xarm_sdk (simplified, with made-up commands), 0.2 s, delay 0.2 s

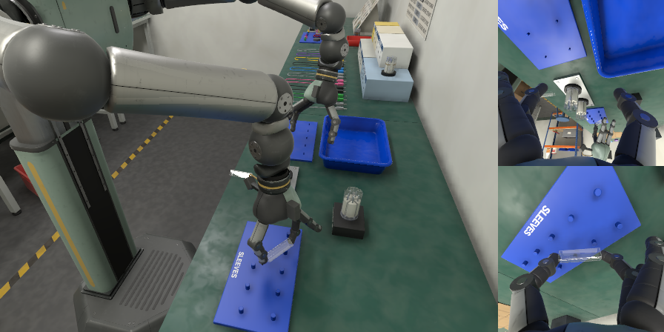R 602 -230 54, 10 -9 -99, 60 80 -1, 61, tips 0 -42 145, 23 95 135, 0 36 147, -23 95 136. L 630 164 106, -15 -34 -93, 92 -39 0, 105, tips 0 62 145, 23 -102 129, 0 -61 147, -23 -102 129. Base. Camera 664 -664 568, -21 79 -58, 97 24 -3
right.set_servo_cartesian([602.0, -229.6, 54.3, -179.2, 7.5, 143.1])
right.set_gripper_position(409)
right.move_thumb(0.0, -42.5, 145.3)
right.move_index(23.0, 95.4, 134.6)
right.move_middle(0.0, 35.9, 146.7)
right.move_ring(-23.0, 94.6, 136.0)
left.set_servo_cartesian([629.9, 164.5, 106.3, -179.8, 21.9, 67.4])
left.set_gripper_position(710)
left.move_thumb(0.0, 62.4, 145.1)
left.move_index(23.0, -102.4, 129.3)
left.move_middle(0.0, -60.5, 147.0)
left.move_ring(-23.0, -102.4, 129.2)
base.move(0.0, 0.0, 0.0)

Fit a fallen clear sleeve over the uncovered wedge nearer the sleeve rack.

right.set_servo_cartesian([583.9, -231.0, 53.2, -179.4, 8.1, 129.8])
right.set_gripper_position(312)
right.move_thumb(0.0, -40.6, 145.2)
right.move_index(23.0, 95.1, 134.9)
right.move_middle(0.0, 33.3, 146.4)
right.move_ring(-23.0, 97.6, 133.4)
left.set_servo_cartesian([629.8, 164.6, 106.2, -179.8, 21.9, 67.4])
left.set_gripper_position(715)
left.move_thumb(0.0, 62.8, 145.0)
left.move_index(23.0, -102.3, 129.4)
left.move_middle(0.0, -61.3, 146.9)
left.move_ring(-23.0, -102.3, 129.3)
base.move(-0.1, 0.2, 0.0)
